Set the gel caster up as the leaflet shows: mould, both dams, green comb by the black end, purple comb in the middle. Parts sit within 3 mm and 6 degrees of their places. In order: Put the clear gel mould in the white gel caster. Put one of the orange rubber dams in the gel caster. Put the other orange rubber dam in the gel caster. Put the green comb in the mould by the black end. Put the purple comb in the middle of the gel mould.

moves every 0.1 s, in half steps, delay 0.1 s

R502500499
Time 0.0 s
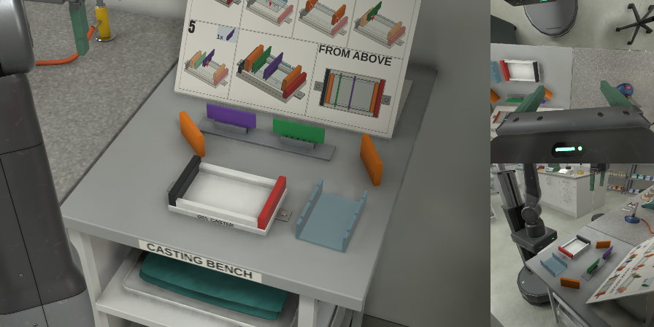C540 R426633473500600500402500522110e441570382

R510504497
R527510496
R540516491500502500500
R548522489500504500500
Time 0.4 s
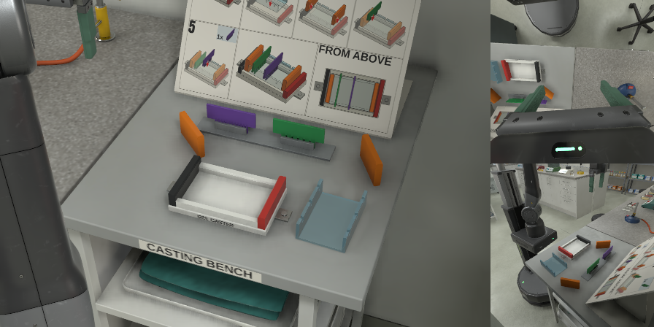C540 R429635473500600500402500522110e442570382

R553526489
R559528488500502500500
R567530487500504500500
R573534486
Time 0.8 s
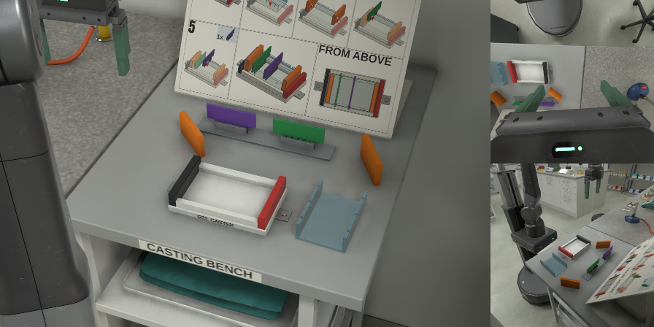C540 R441641471500600500403500524110e444570380

R576534487502504499500
R573534486
R572536484499504498500
R574536483499504498500
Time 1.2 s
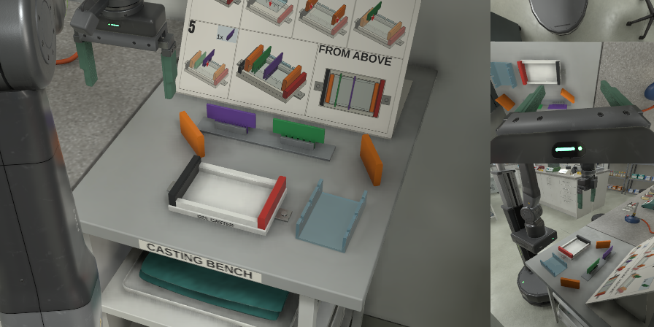C540 R457648468499600500404499526110e446570378

R575536485499504498500
R573532486
R569532486500504500500
R567530487
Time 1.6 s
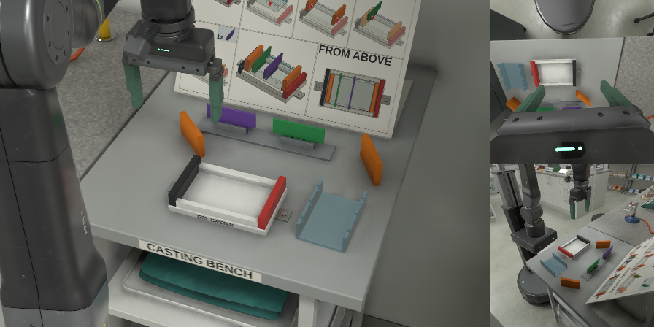C540 R473656465500600500404500529110e449570380

R563528488
R559526488501502497500
R550522488501504497500
R542520490
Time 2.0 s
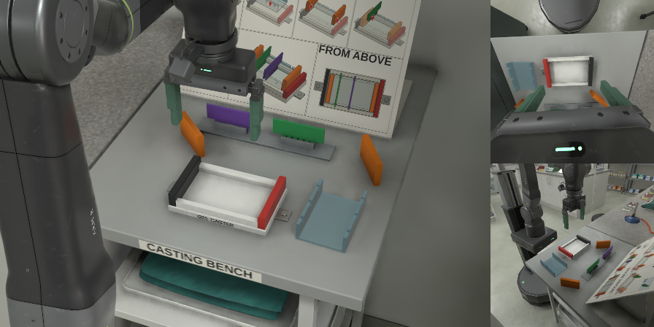C540 R487662463500600500405500531110e452570383

R528514493500502500500
hold
R501498497
hold
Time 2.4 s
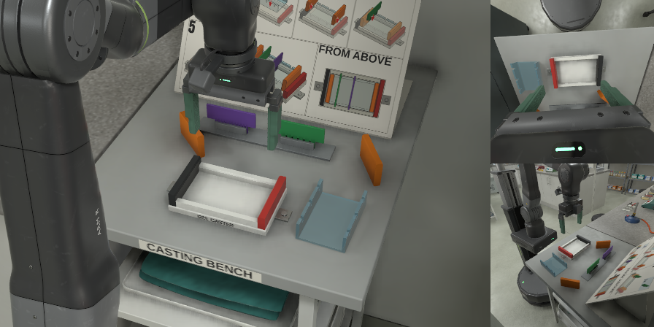C540 R492665462500600500405500532110e453571385

hold
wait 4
R520502495
R544508489500502500500
R561516487500504500500
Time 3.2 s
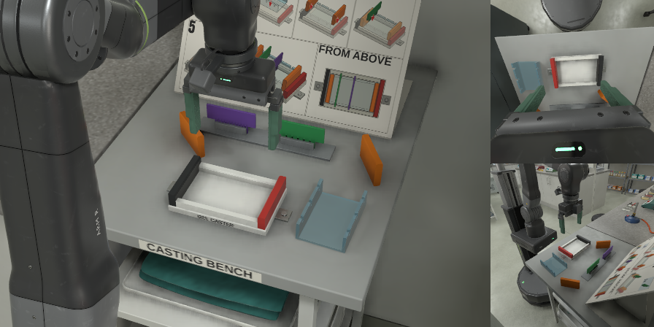C540 R495665461500600500405500532110e455571386

R567522487
R571528485499504498500
R572532482
R570538483500504500500
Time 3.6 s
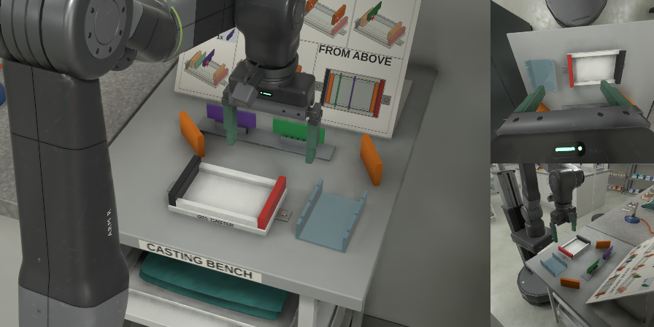C540 R509671458500600499406500535110e461573391

R566542485
R557542485501504497500
R549542487501504497500
R538540487
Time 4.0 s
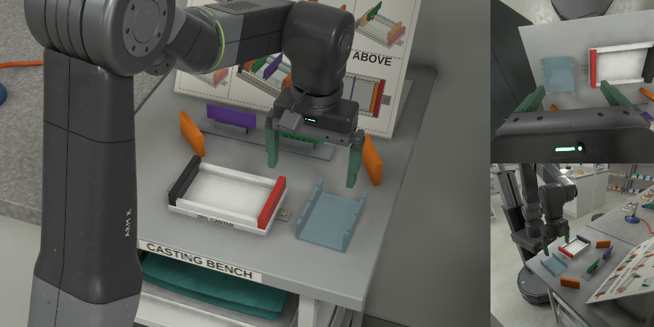C540 R522679455500600500407500537110e467575396

R529536490500502500500
R514522493
hold
R499498498
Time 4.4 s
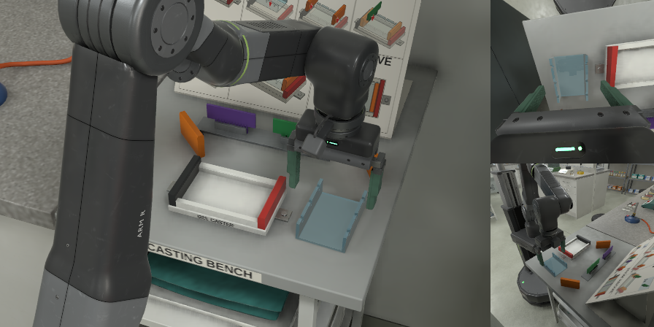C540 R529686454500600500408500539110e472578400

hold
R497500499500500500497
R497506499
R499514498500500500492
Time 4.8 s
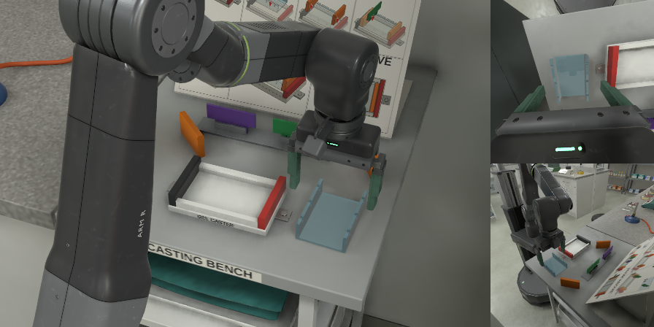C540 R529687454500600500408500539110e472578400

R499520498
R499524498499500498495
R499524498
R501524497502500499497
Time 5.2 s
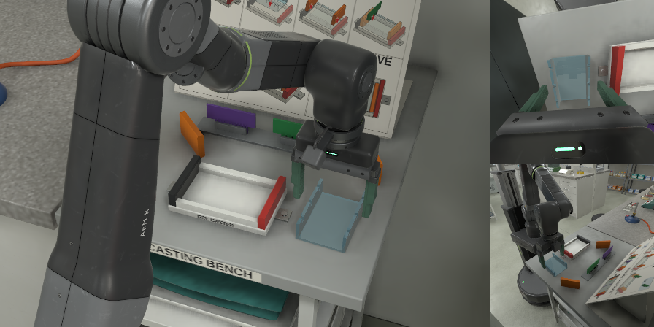C540 R529692453500600499408501539098e474579403

R502520499
R502516499
R500508500
hold
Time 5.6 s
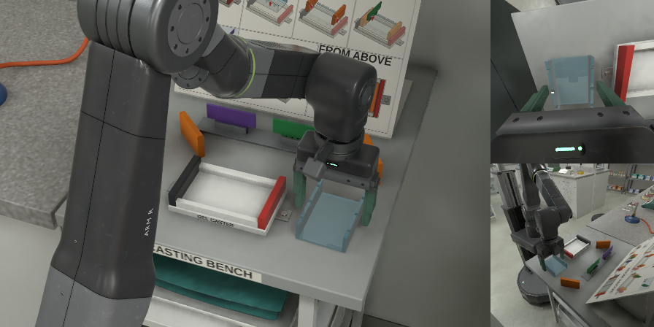C540 R530696454500600500408500539095e475580404

hold
R497500499500500500494
hold
R499498498
R499498498500500500494
hold
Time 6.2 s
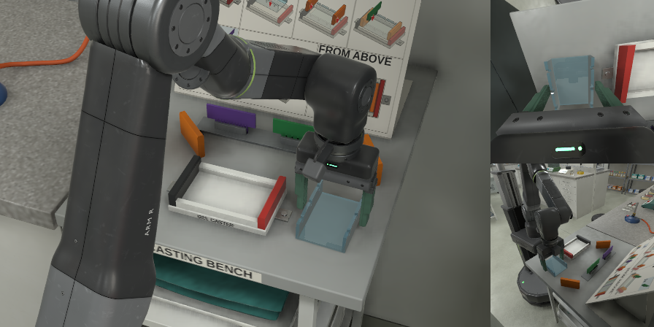C540 R529696454500600500408500539089e475580404

R497498499500500500494
hold
R499498498500500500494
hold
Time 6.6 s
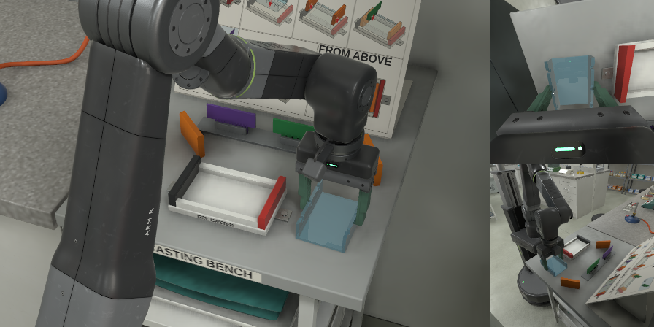C540 R529696454500600500408500539078e475580404

hold
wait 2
R497490499
R497482499
R496476497
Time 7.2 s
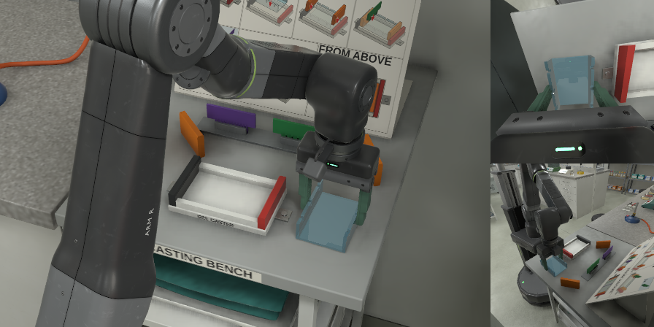C540 R529695454500600500408500539078e475580404

R496476497
R496474497
R496474497500498500500
R495474498500488500500
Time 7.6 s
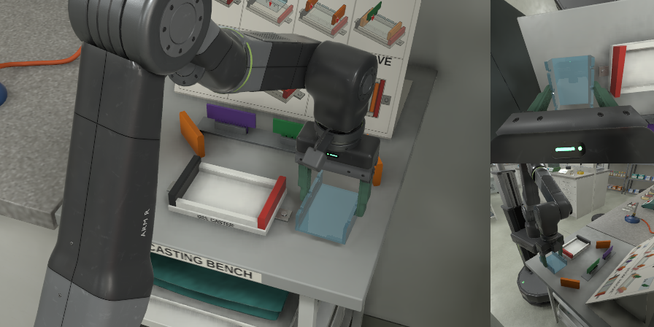C540 R529690453500600500408500539078e473579402

R496474500500476500500
R492476502500470500500
R486476503500470500500
R476476505500468500500
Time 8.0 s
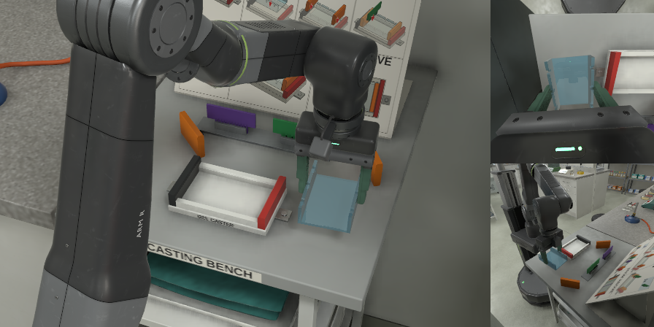C540 R528685454500600500403500525078e471577399

R470476506500466500500
R467480505500464500500
R468484507500464500500
R470490506500464500500
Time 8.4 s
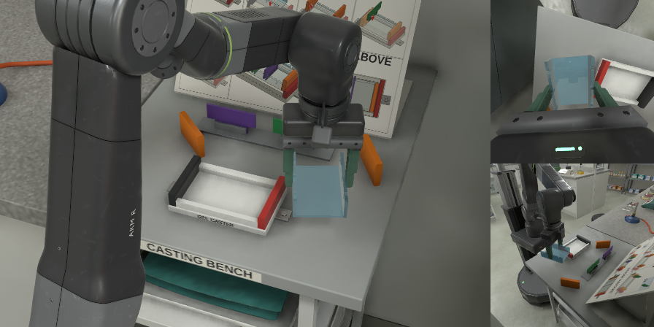C540 R522680455500600500400500496078e466575396

R468496507500464500500
R466498508500464500500
R464500509500462500500
R464500509500462500500
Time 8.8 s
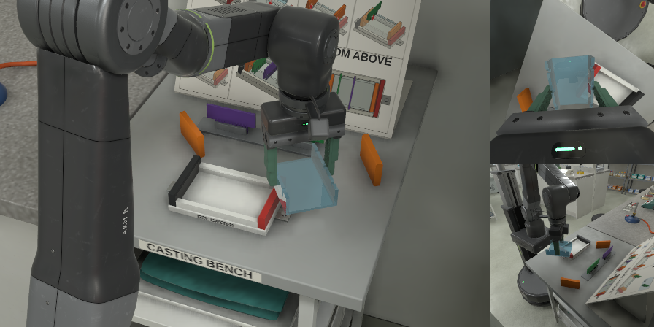C540 R516680457500600500404500472078e464575396

R464500509500462500500
R464500509501464502500
R462500508501464502500
R463500507500464500500
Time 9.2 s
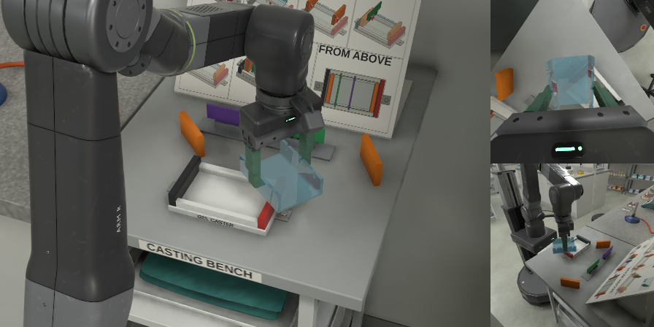C540 R508680459500600500416500446078e461574395

R463500507500464500500
R468498507500464500500
R470498508500466500500
R472498507500468500500
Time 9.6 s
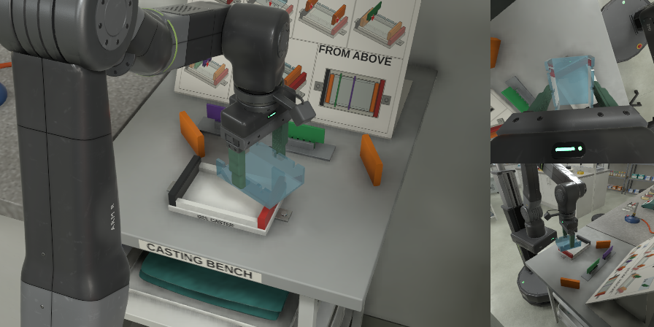C540 R501680461500600500434500425078e458573394

R473500504500468500500
R476504505501468502500
R479510506501472502500
R480516505500480500500
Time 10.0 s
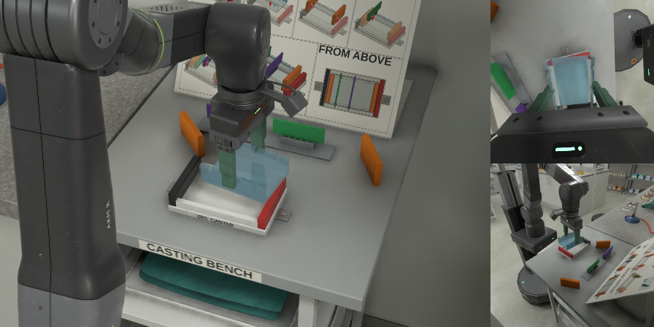C540 R494681463500600500457500410078e456573395

R481516503500486500500
R483516502
R486518503
R487518502
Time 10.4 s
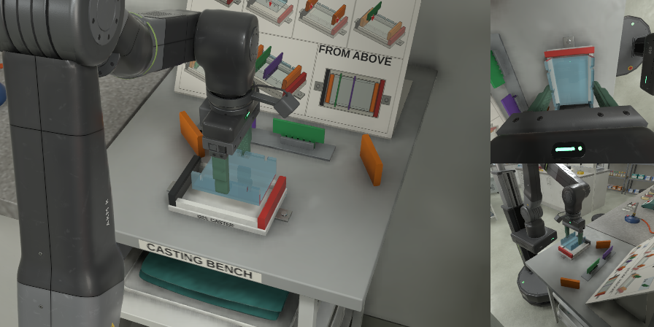C540 R491685464500600500465500407078e456574397

R489514501
R494506501
hold
R499498498
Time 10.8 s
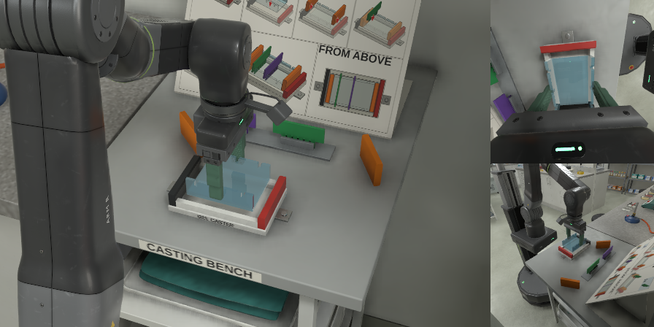C540 R489688465500600499464499407078e456574398

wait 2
R499500498
R497502499502498499500
R497506499
R497506499
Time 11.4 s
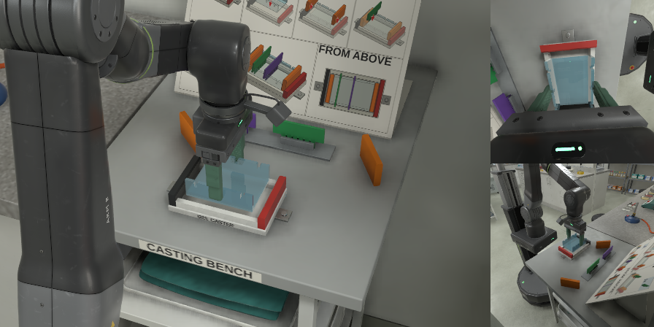C540 R489688465500600500465500406078e456574398

R498506501
R500506500
R499506498
R499506498
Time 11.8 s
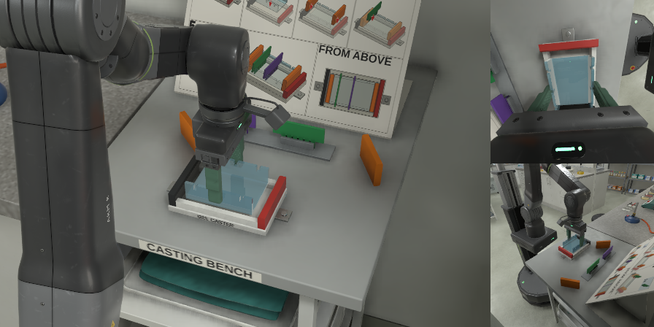C540 R488690465500600500465500406078e456575399

R499508498
R499508498
R499506498
R499506498
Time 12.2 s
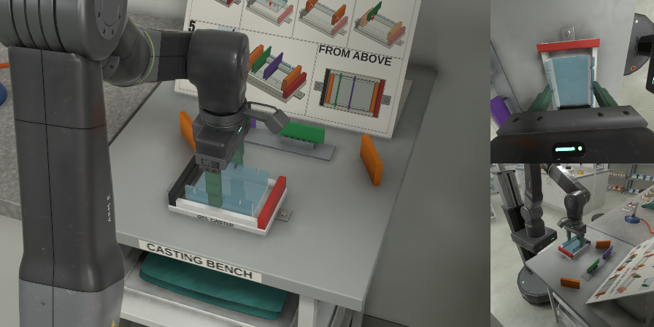C540 R488692465500600500465500406078e456575400

R499506498
R499504498
hold
R501500497
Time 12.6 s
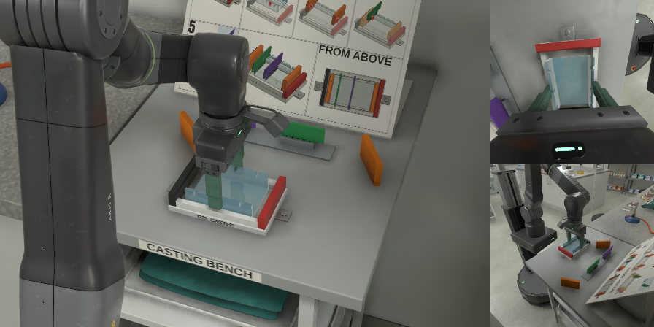C540 R488693465500600500465500406078e456575401

hold
R499500498
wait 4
R501500497500500500516
hold
hold
hold
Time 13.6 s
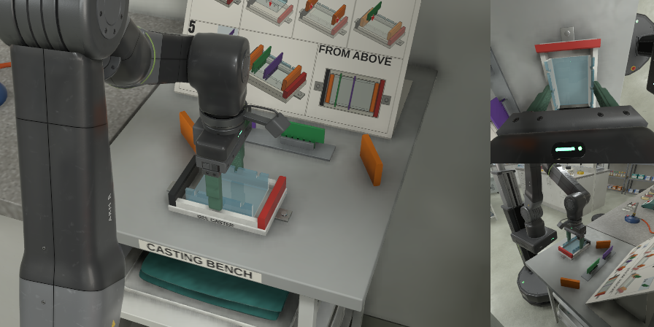C540 R488693465500600500465500406090e456575401

hold
hold
R500482500
R499466503
R499460503
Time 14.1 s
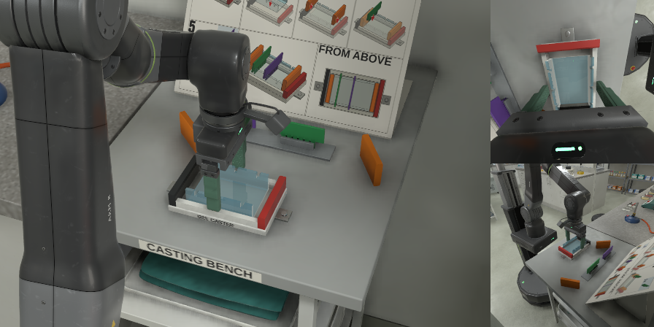C540 R489691465500600500465500406094e456575400

R496462506500502500496
R491462518500512500500
R486464534500524500494
R479474547500532500500
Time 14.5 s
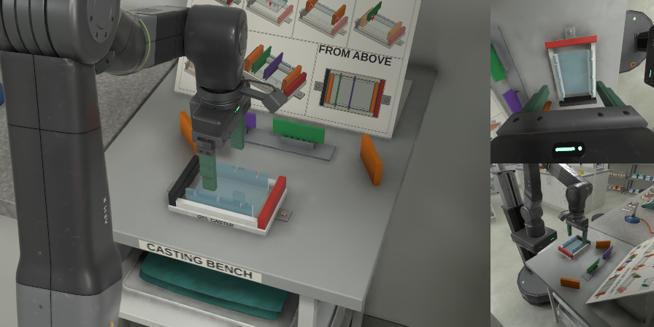C540 R487682468500600500459500409094e455574397

R476486555500534500494
R475494557500534500500
R473498558500534500494
R472500556500534500500
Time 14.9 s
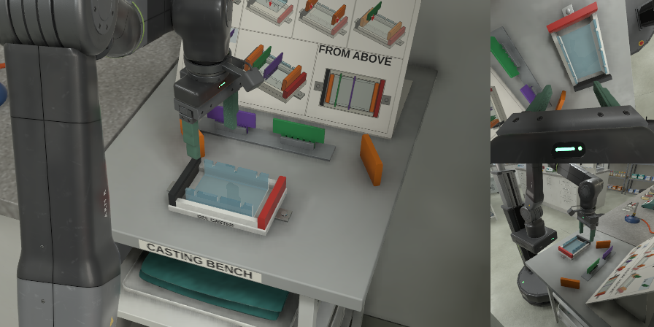C540 R482680480500600500437500422076e454576403

R474500555500532500494
R476500550500530500500
R479500547502530499494
R480506541503528501500
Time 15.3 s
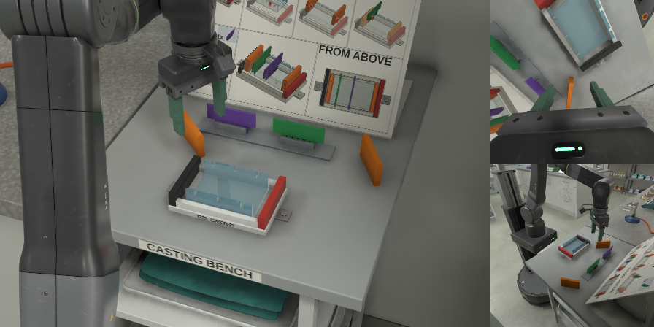C540 R476680493501600499419500442064e452581414

R482514536501524502494
R484520530500518500500
R487522522500510500494
R492512511
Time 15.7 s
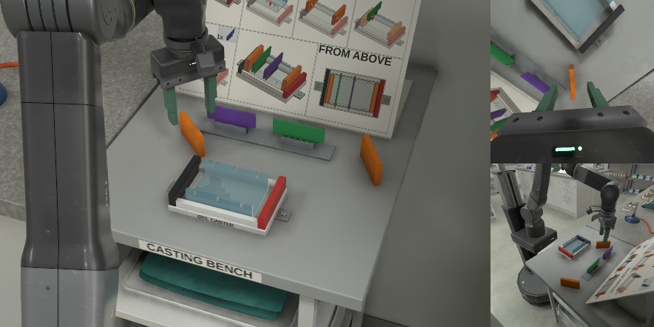C540 R473684500500600499412500453052e451584420

R498502501502500499494
R499498498
R499498498500500500494
hold
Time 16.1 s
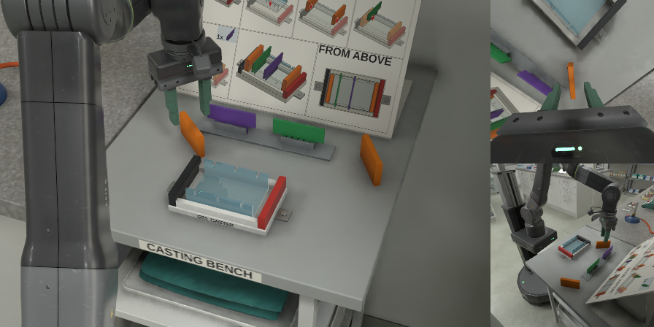C540 R472685501501600500411500454040e451585421

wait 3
R501498497
R503498496
hold
hold
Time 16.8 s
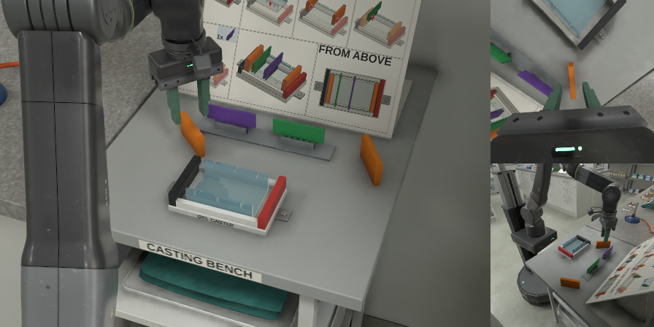C540 R473685501501600499411500454040e451584421

hold
R499506498501500502497
R501514497
R501518497
R499520498
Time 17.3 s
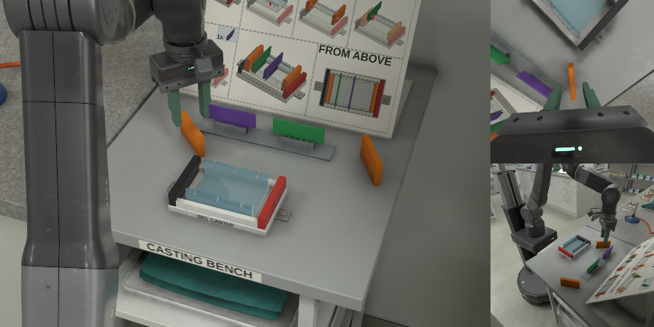C540 R473686500500600500411500454040e451585421

R500520500502500499494
R500520500
R502516499500500500493
R500512500
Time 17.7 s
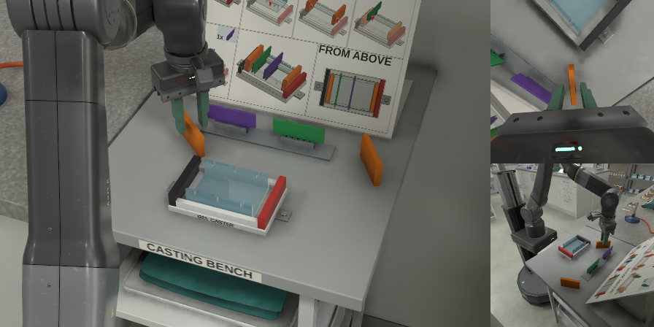C540 R473691501500600500411500454031e451586423

R500506500
hold
hold
R501500497500500500493
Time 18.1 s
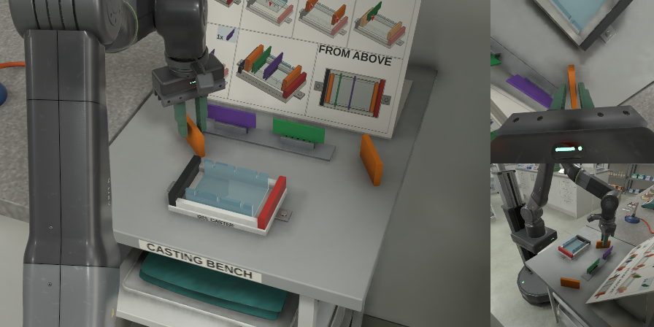C540 R473693501500600500411500454024e451587424

hold
R499498498500500500493
hold
R499498498500500500496
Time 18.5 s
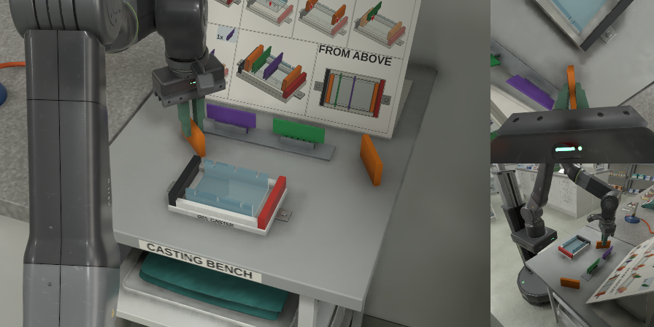C540 R473693501500600500411500454012e451587424

hold
R501498497500500500496
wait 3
R499488498
R501476497
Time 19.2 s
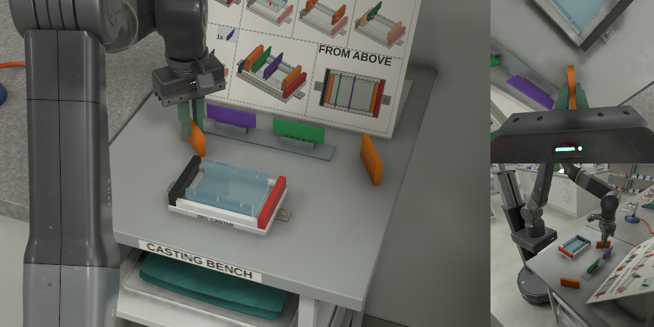C540 R473693501500600500411500454011e451587424

R500468496
R501466493500502500500
R500466491500514500500
R500464487500526500500
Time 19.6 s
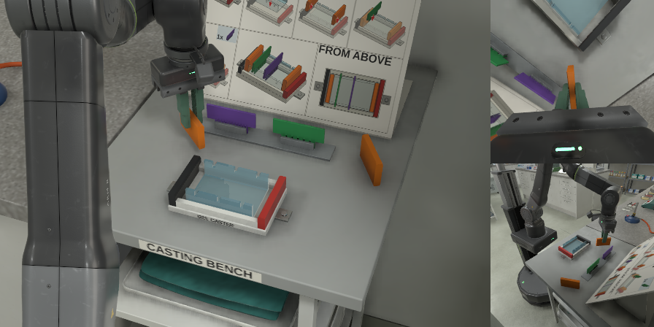C540 R473686500500600500411500455011e451584420

R501464475500530500500
R500466464500532500500
R499474458500534500500
R501484457500536500500
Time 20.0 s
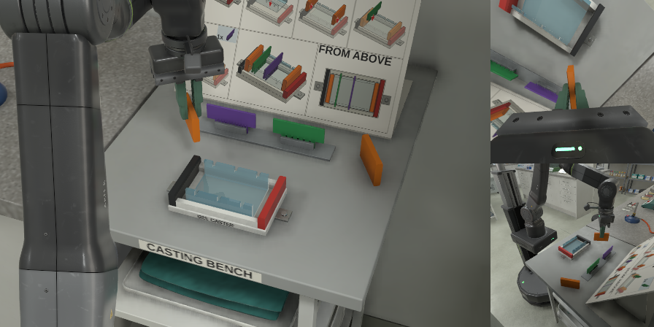C540 R473680496500600500403500474011e451581415

R502490454500536500500
R504492451500536500500
R504494449500534500500
R504496451500534500500
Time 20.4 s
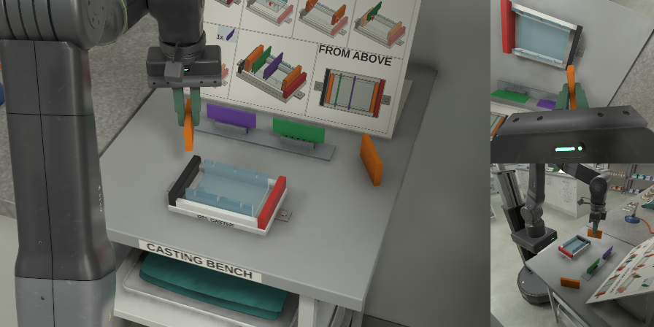C540 R473677486500600500400500501011e451577406

R504496453500532500500
R503498456500530500500
R502506463498526501500
R502512468498522501500
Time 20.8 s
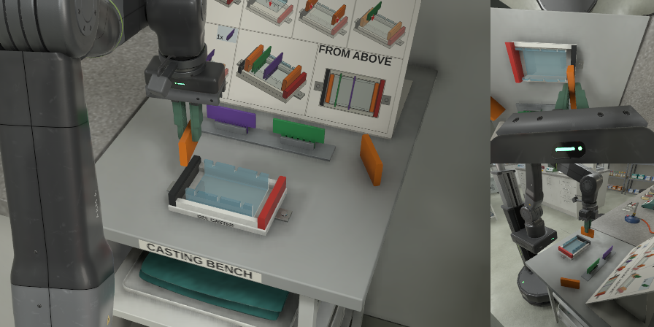C540 R474677476500600500403500525011e451574398

R502514472500512500500
R500512478
R501506488
R500502496
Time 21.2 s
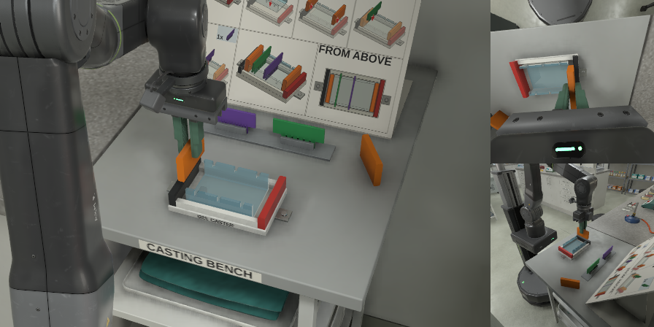C540 R475680470500600500406500535011e451573395

hold
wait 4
R500500500
hold
hold
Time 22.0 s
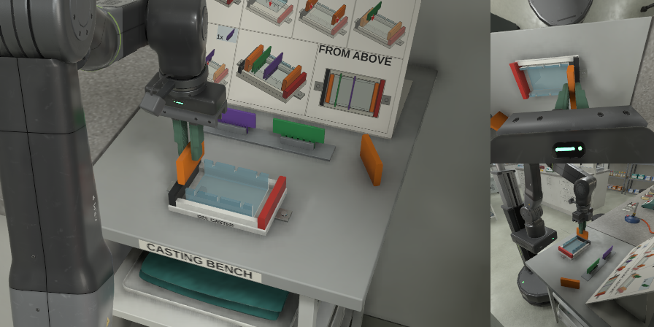C540 R475680470500600500406500535011e451573395

R499498498
hold
R499500498
R499502498
R499506498
R498506496
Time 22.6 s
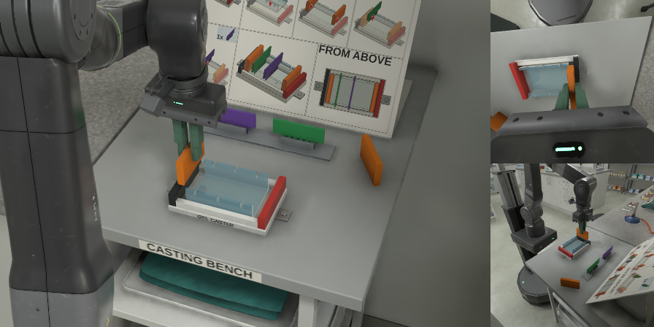C540 R475681470500600500406500535011e451573395

R498506496
R498508496
R499508498
R499508498
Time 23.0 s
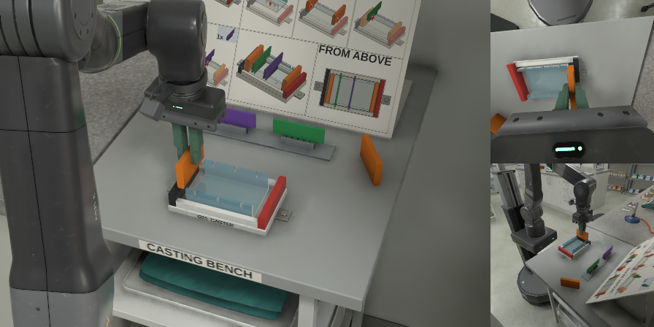C540 R474683470500600500406500535011e451573396

R499510498
R499510498
R502510499
R502508499
